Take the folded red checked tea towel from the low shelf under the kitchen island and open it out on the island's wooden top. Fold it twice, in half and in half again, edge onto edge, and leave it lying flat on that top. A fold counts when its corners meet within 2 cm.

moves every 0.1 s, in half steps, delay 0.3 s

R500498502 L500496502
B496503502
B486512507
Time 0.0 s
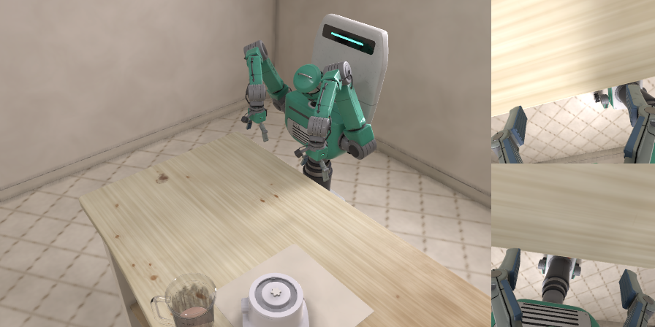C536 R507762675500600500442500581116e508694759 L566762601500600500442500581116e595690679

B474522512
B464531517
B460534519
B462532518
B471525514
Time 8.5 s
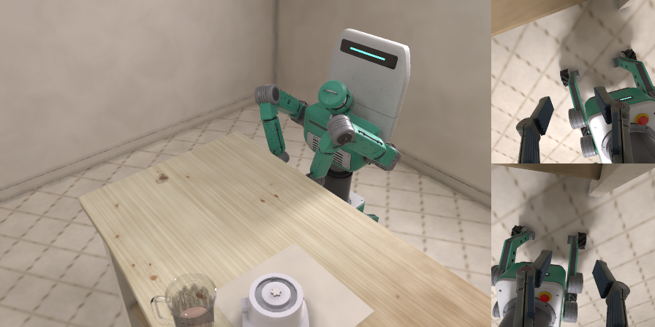C536 R535869699497600497444501583057e522736726 L575869656497600497444501583058e597735639

hold
hold
R502498502
R504496501 L504496499
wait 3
B499500500
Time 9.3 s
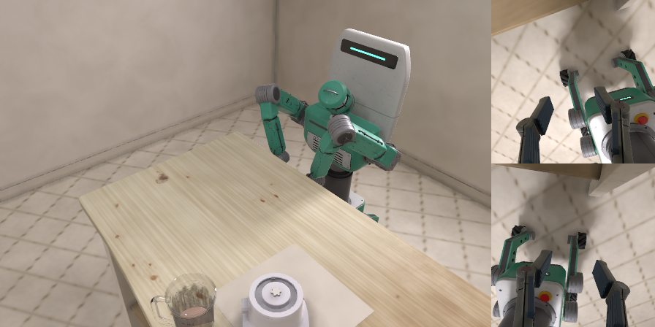C536 R536869699496600497444501583057e522735726 L575869656496600497444501583058e597735639

B494495500
B485487499
B480483499
B485486499
hold
hold
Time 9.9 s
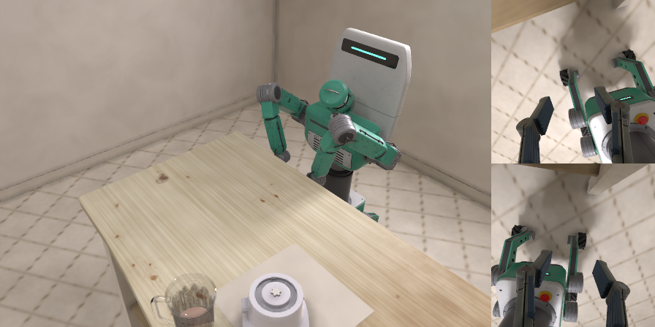C536 R537869703496600498444500583057e523735729 L576869660496600497444500583058e598734642

hold
hold
hold
hold
hold
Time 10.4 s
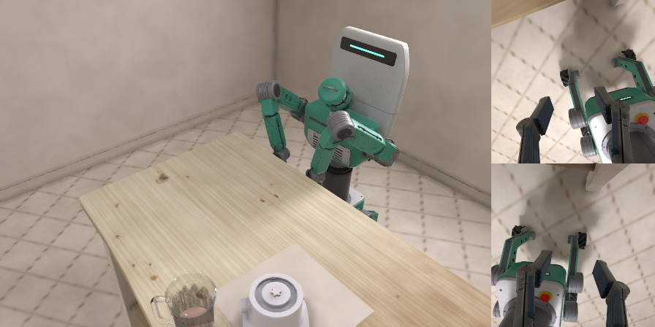C536 R537869708496600497444501583057e524735735 L576869664496600497444501583058e598734647

hold
hold
hold
R504540481498500502500e513536454 L500540480498500502497e478542474
R506584460495500505496e494582432 L495582458495502503496e467588431
R501606447493502506500e474610434 L489606445495502505500e469616410
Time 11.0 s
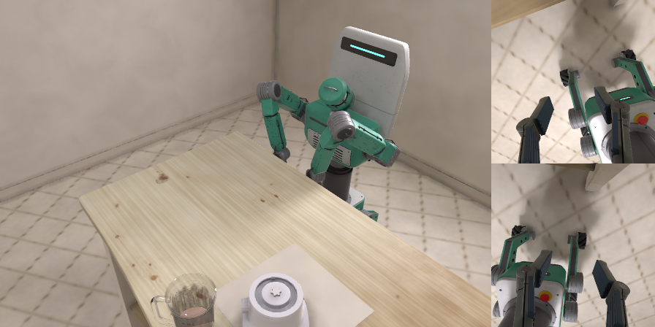C536 R537869708496600497444500583057e524735735 L576869664496600497444501583058e598734648

R491596445491502508494e468608454 L480598445494502509500e481610420
R479586449492502510500e476600462 L473586448490502512500
R470582453490502512500e476596472 L463580450491502514496
R453578451489504517500e467596487 L451576449489504517500
R442572447488506521496e461600498 L440572447490504519500
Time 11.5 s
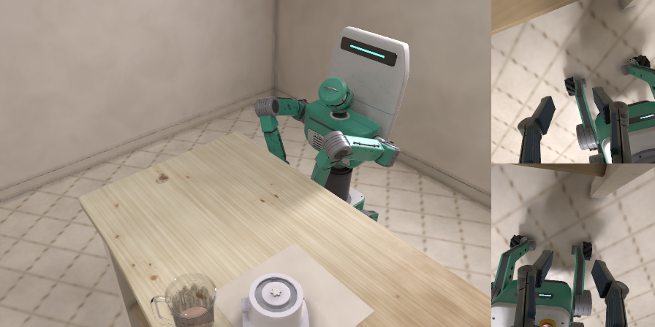C536 R536887698493600494445501584051e521754722 L574888654493600494445501584054e592754633

R429566441486506523500 L431564443488506523500
R422562439486506523500 L424560440488506523496
R422554439490504520500 L421554437488504523500
R424546440491504516496 L419546435490504520500e499568494
R429540443492502512500e503536495 L419540433491502516500e496560503
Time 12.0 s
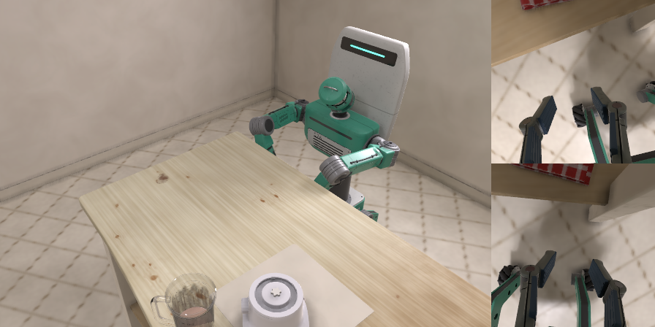C536 R524908685478597486448501585047e514777718 L560908641479597486448501585050e592777622

R434538446492500510500e505530495 L417534434493502514496e492558510
R436534446494500509500e511562494 L416532432493500514500e493560514
R438532446496500509497 L414528430492500512500e483560528
R436524448 L409524427494500509500e476560544
R444520455496500503500 L414518430496500509500e471558557
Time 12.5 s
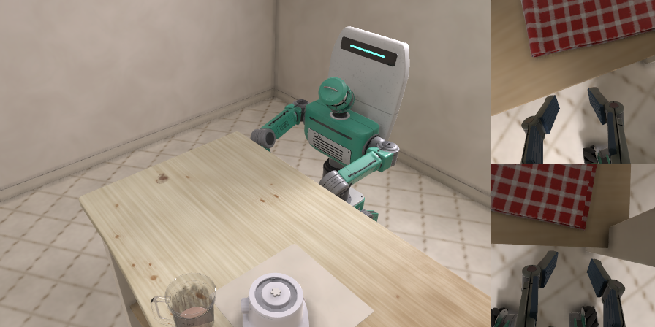C536 R505920670466592480450500587043e516793715 L540921624464591479450500587042e591794620

R463508471496500503500 L440504457
L473494487499500504500
hold
R500496502
hold
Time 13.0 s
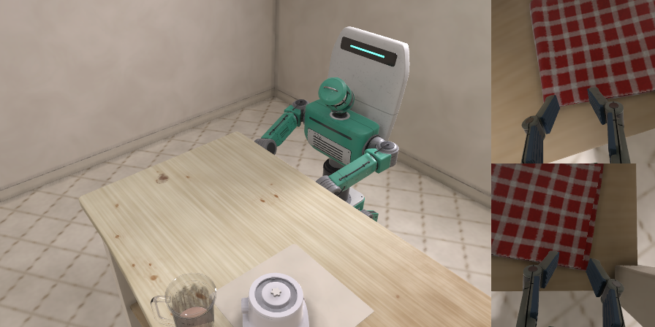C536 R491928658462590478451500587040e518807716 L520928607458587476450500587042e586807631

hold
L501494504
R498496502 L501494506
hold
hold
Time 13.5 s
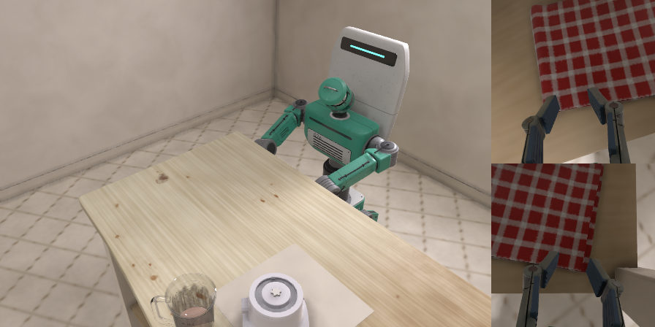C536 R490927658461590478450500587040e518807716 L519927607457587475450500587042e586807631

hold
R497512495 L497512495
R493528487 L492528489
R493538485 L491540488
R493534485 L490534490
R496530493 L491528498
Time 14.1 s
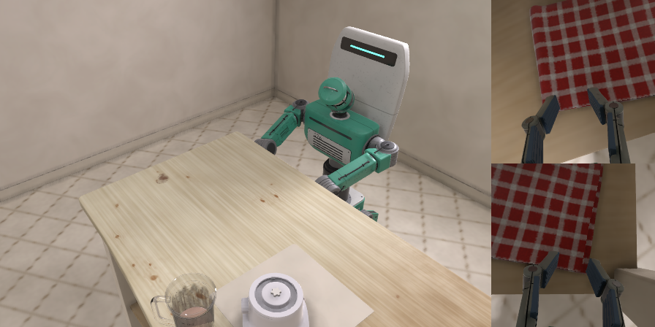C536 R490928657461589478450500587040e518808716 L519928607457587475450500586042e586808632

R500528498 L493522506
R500520502 L501516504
R502512502 L504510501
L504502501498500500497
L506502501
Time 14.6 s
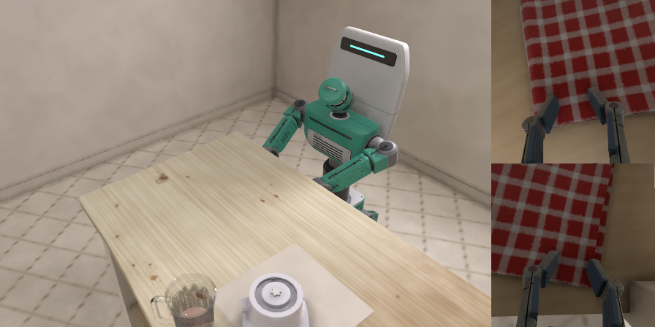C536 R488937654461590478450500587040e521822718 L516937605457587476450499587042e582823647

hold
L506502501500500500490
L506500501500500500505
L508500500500500500509
hold
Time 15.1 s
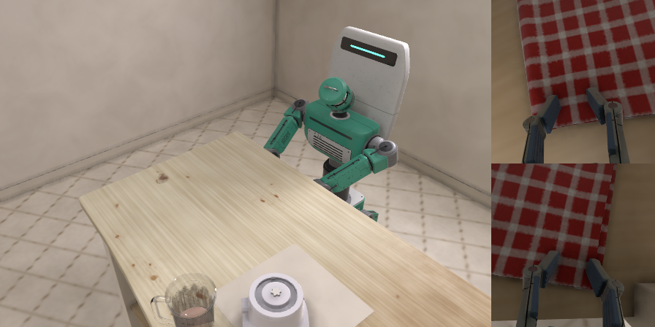C536 R488939654461589478450500587040e522824719 L515939605457587475450500587039e583826649

hold
hold
hold
hold
R503502504500500500490 L508500500500500500490
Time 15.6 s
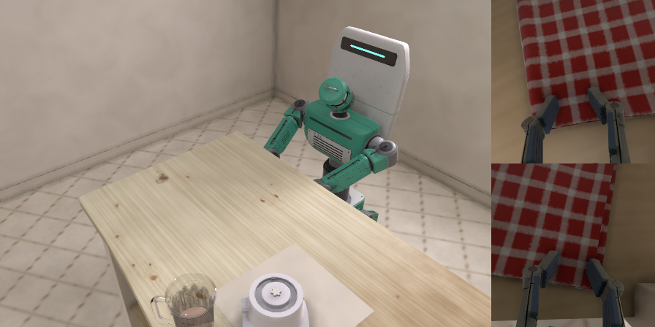C536 R488939654461589478450500587041e522824719 L515939606456587475450500587042e583825649

R502502502500500500490 L508500500500500498490
R504502499500502500490 L506500501500500498492
R505502497 L505500503498500498490
R507502496500502498490 L507500503498500500491
R507502496500500498490 L507502503500502500490
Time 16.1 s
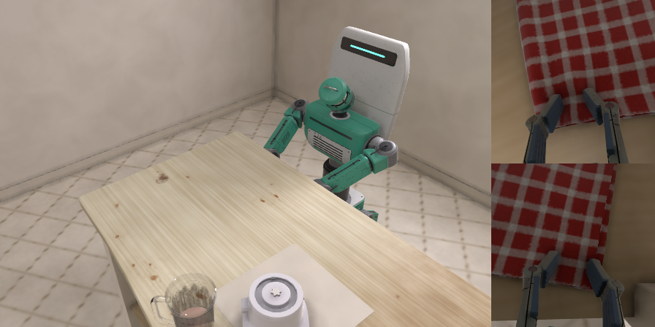C536 R488939654461589478450500587040e522825719 L515939606457587475450500587031e583825649

R507502496500500500490 L507502503500502498492
R509502494498502500500 L505502505500502498494
R505502495498502500490 L507502505
R505502497500502498490 L507502503
R504500499500502500492
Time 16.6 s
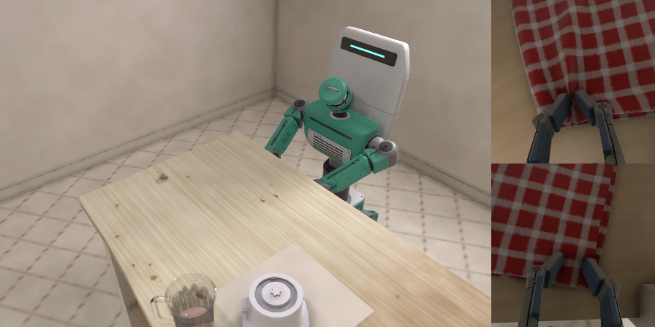C536 R489939652461590478451500587024e524826718 L515939606456587476452500588007e583826650

R503500504500500500494
hold
hold
hold
hold
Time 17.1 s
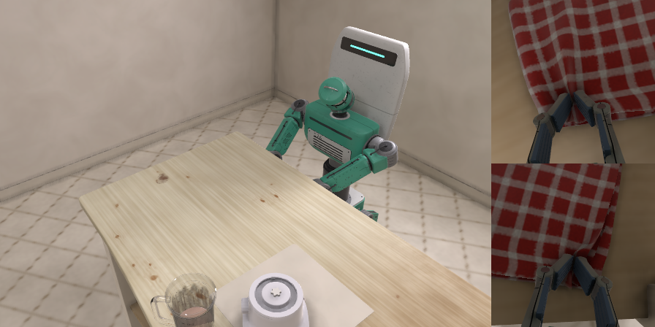C536 R490939650461589478452501588004e525828718 L514939607457587476452501588006e583826651

hold
R506480509502500500500 L517482503500500498500e494466473
R513462514504500497500 L524464507e492430442
R515446515 L523448512501500496500e501418428
R516446519504502497500 L522444516e507424435
R516446519 L522444518503500495500e504432452
R516450517504500497500 L520446516504500497490e504438469
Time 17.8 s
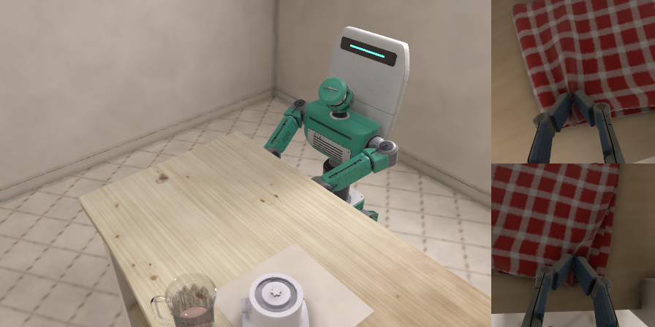C536 R492935651463590478452501588004e523822717 L516935608458587476452501588006e582819646

R511466512 L514464509
R504484507
hold
hold
hold
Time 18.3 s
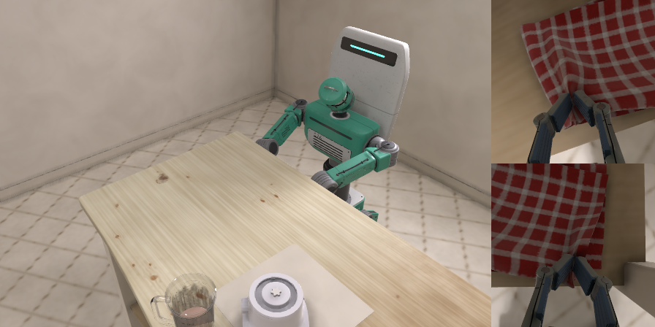C536 R496925654464591480452501588003e520806714 L519925612460589478452500588006e583803634

R499496504
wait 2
R530486526502496498500e487480505 L542486526501496496500
R562474551503492495500e475456509 L579474555502492491500
R576462560503488495500e479438508 L592460571504490489500
R573458558503488493500 L590458569505490487500
R569452555504490491500 L584452562505490487500
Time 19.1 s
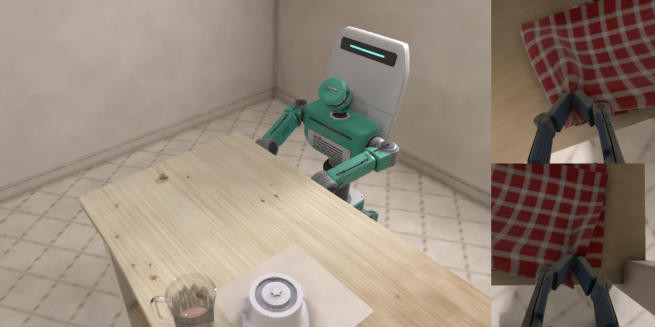C536 R498924656465592480451501587004e519804714 L522925613461589478451500587004e584802632

R566448554506492491500 L580448559505490487500e504436499
R559442549508492490500 L573442556507490486500e502430508
R556440545508492488500 L566440552509492486500e501428514
R552434542510494488500 L561432549511494485500e502420520
R550428543512494487500 L559426547511494483500
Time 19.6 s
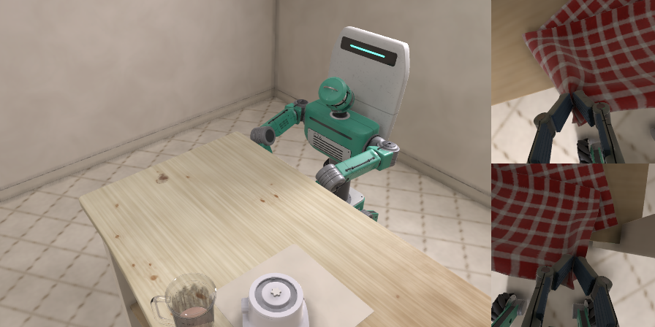C536 R516914669473594479444502583003e516787716 L544914630472594479444502583004e588785625

R549416541515494485500 L556416545513494483500
R547406539517494482500e498418531 L554406546516494480500
R544398536516496480500e485422546 L551396540516496480500
R540392535516496480500e477428556 L545390538515496483500
R534390528515496485500e472438561 L538388533513498485500
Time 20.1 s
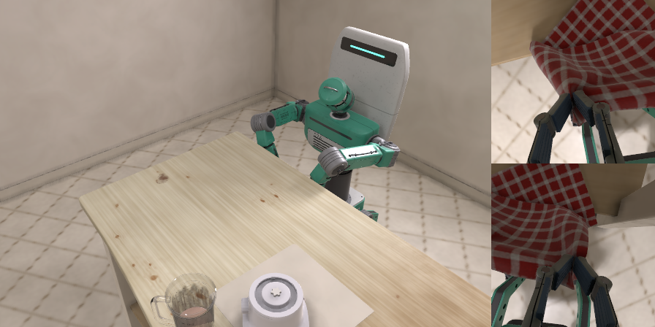C536 R529897679484598486439501579003e517768719 L559898642485598486439502579004e590765630

R527388521512496489500e469448566 L530386526512498487500
R515388513509498492500 L520388516509500492500
R508388507 L510388508
R506388501e491452557 L507386503e582454471
R506388499e495456552 L506386499e583458475
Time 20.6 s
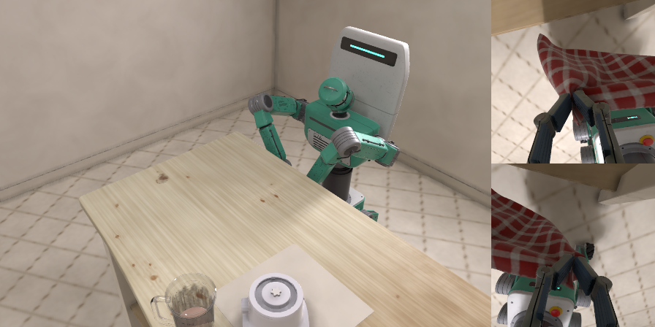C536 R538870686498600498436500577003e513749733 L569871650499600498436501577004e604742629

R505388495e498460551 L505386497e581462479
R507386494e503462546 L507384494e581466485
R509384494e507464543 L509382494e578470490
R509382492e510466539 L509380492e574472493
R510380490e513470534 L508378490e571476497
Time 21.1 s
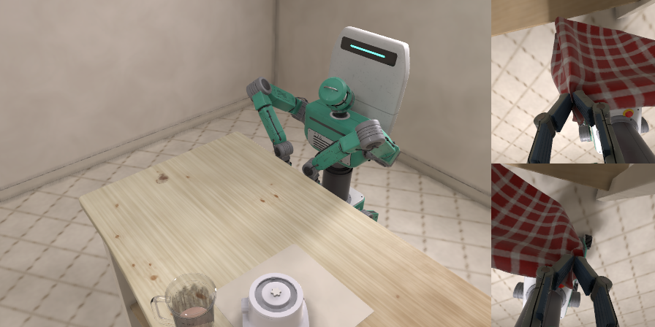C536 R540842686500600500436500577003e511736747 L571843650500600500436500577004e625729623

R510388490e514474526 L508386490e562480501
R507426494 L507426494e537490501
R502470498 L502470500
hold
hold
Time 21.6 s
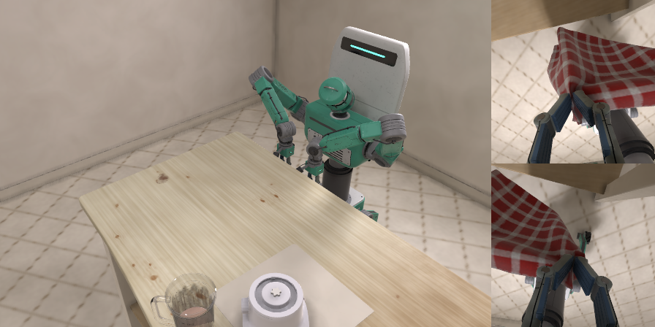C536 R542813684500600500436500577003e514727758 L573813647500600500436500577004e645722621

hold
L502496502
hold
L500496502
hold
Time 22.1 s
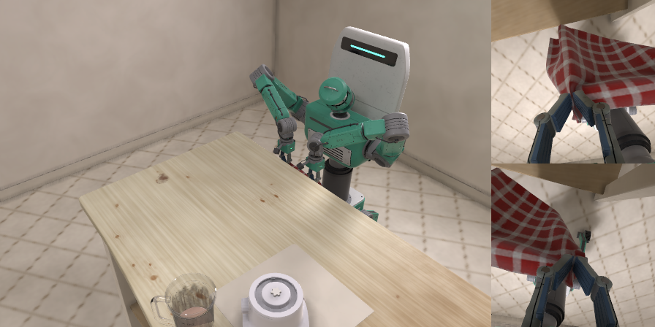C536 R543809683500600500436500577003e515726758 L573810647500600500436501577004e646721622

hold
hold
hold
hold
hold
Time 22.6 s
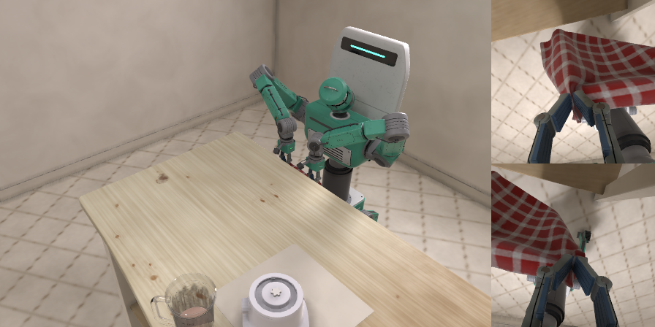C536 R542809683500600500436500577003e515726758 L573810647500600500436501577004e646721622

hold
hold
hold
hold
hold
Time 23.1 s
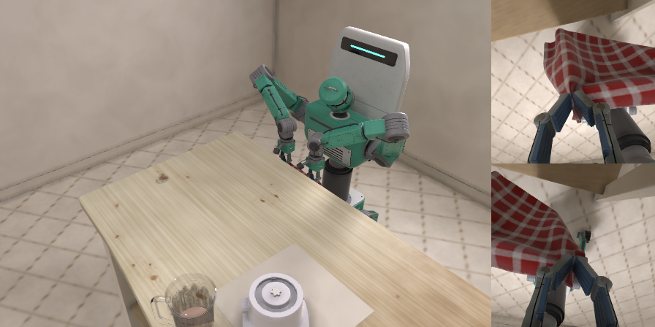C536 R542809683500600500436500577003e515726758 L573810647500600500436501577004e646721622

hold
hold
hold
hold
hold
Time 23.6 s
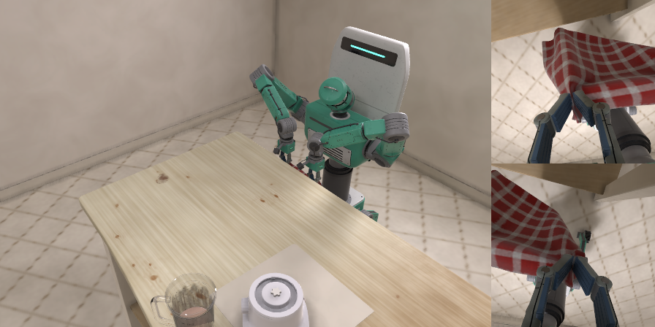C536 R542809683500600500436500577003e515726758 L573810647500600500436501577004e646721622

hold
hold
hold
hold
hold
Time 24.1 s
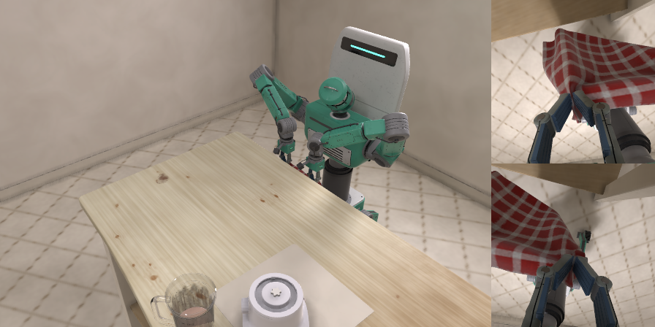C536 R542809683500600500436500577003e515726758 L573810647500600500436501577004e646721622

hold
hold
hold
hold
hold
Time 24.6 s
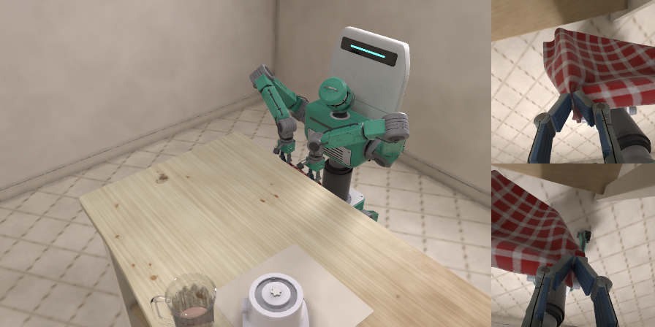C536 R542809683500600500436500577003e515726758 L573810647500600500436501577004e646721622

hold
hold
hold
hold
hold
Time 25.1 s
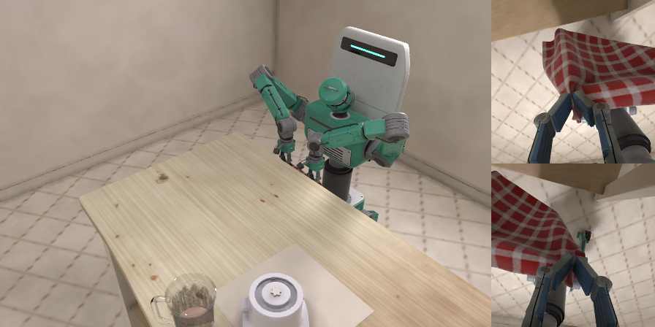C536 R542809683500600500436500577003e515726758 L573810647500600500436501577004e646721622

hold
hold
hold
hold
hold
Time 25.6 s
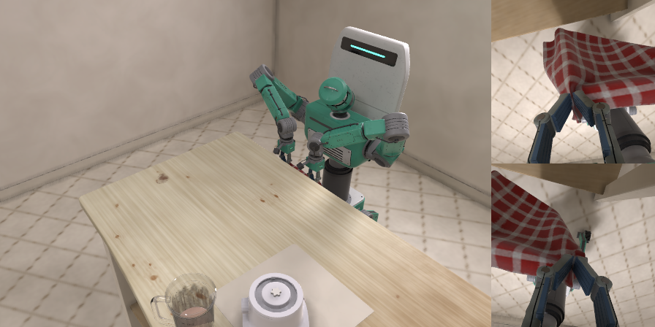C536 R542809683500600500436500577003e515726758 L573810647500600500436501577004e646721622

hold
hold
hold
hold
hold
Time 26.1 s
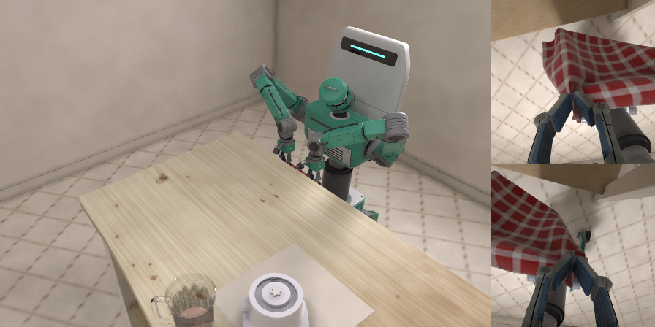C536 R542809683500600500436500577003e515726758 L573810647500600500436501577004e646721622

hold
hold
hold
hold
hold
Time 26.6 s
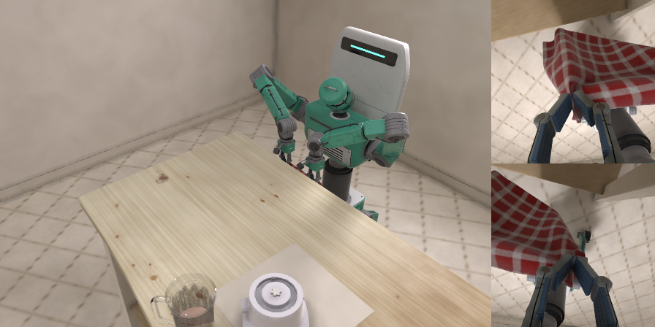C536 R542809683500600500436500577003e515726758 L573810647500600500436501577004e646721622

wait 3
R501494504 L500494502
R501488504e500492498 L500488502e498492498
R500482502e498484498 L500480502e498484498
R500474502e497478496 L500474502e497478496
R500470502e497474496 L502468502e498472498
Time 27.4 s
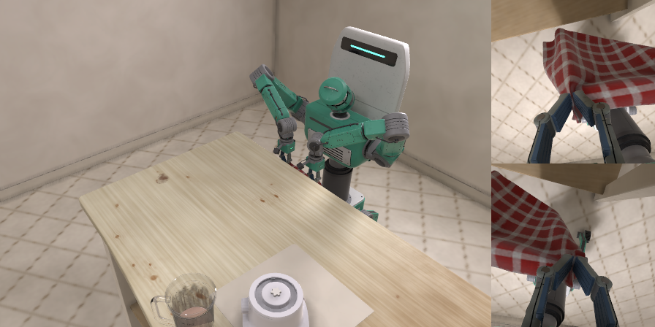C536 R543809683500600500436500577003e515726758 L573810647500600500436501577004e646721622

R500462502e498466498 L502462502e498466498
R500456502e500460498 L500454502e498460498
R500450502e500458500 L500450502e498458498
R498444502e500456502 L500442502e500456500
R501446504e498458500 L500446502e500456500
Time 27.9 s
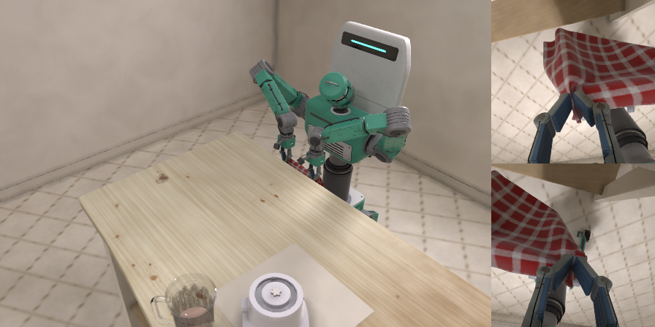C536 R543802683500600500436500577003e515720758 L573802647500600500436501577004e647715622

R501450504e498458500 L500450502e498456498
R500452502e500458498 L500452502e496458499
R500452502e500458498 L500452502e498458498
R500454502e500458498 L500452502e498458498
R501458504e497460496 L500456502e496458499
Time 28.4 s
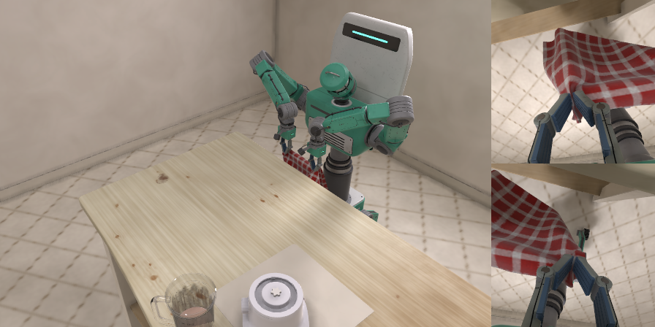C536 R542789683500600500436500577003e515708759 L573789647500600500436500577004e647703622

R500456502e497460496 L500456502e496458499
R500452502e498458498 L502454502e498458498
R500452502e498458498 L502454502e498458498
R501452504e498458498 L500452502e498458498
R501454504e498460498 L500454502e496458499
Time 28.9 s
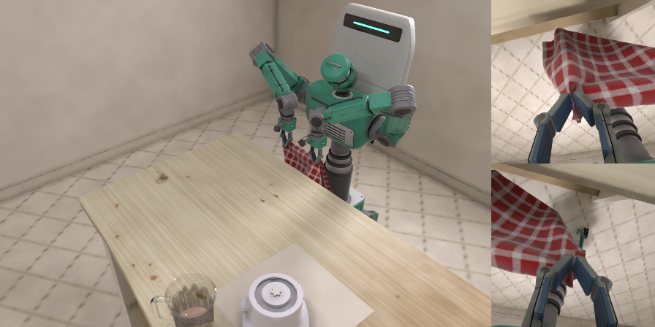C536 R542778683500600500436500577003e515697759 L573778647500600500436501577004e647692622

R499456504e498458498 L500454502e496458499
R501454504e500458498 L501452504e498458498
R500456502e497460496 L500454502e495460497
R500454502e497460496 L500454502e498460498
R500454502e498460498 L500454502e498460498
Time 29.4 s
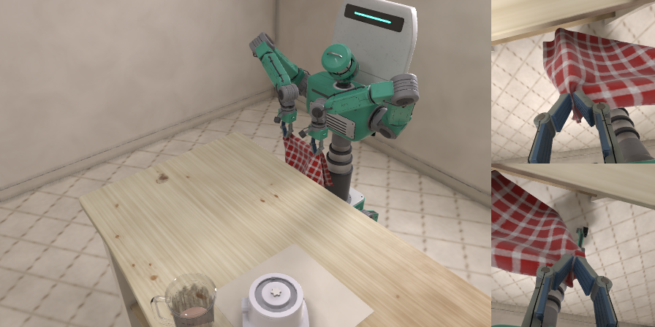C536 R542766683500600500436500577003e515685759 L573767647500600500436501577004e647680622

R500454502e500460498 L500454502e498460498
R501456504e498460498 L501454504e498460498
R501456504e498460498 L500456502e496460499
R501456504e498460498 L500456502e496460499
R500456502e497460496 L502456502e496460499
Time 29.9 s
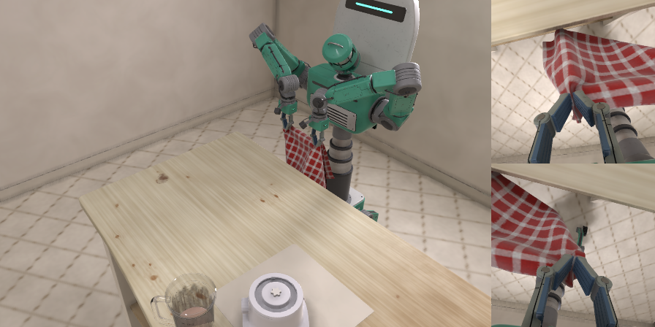C536 R542755683500600500436500577003e515674759 L573756647500600500436501577004e647670622

R500456502e497460496 L503456504e495460497
R500454502e497458496 L501454504e496458499
R501452504e498458498 L500452502e496458499
R501450504e498458498 L500450502e498458498
R501454504e498460498 L500452502e498458498
